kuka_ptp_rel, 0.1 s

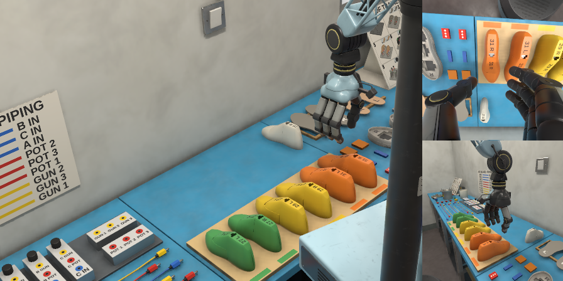R joints 42 37 27 111 -24 38 -104, 631 -211 167, -1 3 -100, -24 97 3, 64, tips 0 -45 176, 30 42 178, 0 42 178, -30 42 178. Torso joints 530. Camera -557 700 1067, 78 -33 -53, -44 -89 -9

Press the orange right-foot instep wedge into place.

GRIP(64.3)
